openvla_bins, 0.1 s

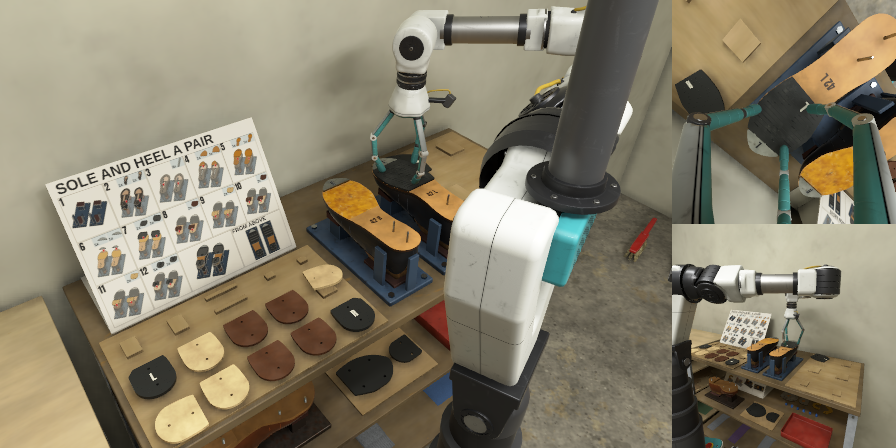R 153 -125 1251, 0 78 63, -57 51 -64, 80, tips 0 -46 200, 40 23 200, -40 23 200. Base. Camera 823, 0 -78 -62

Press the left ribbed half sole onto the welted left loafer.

130 118 136 128 116 118 160 128 124 128 132 130 128 125 130 128 128 128 128
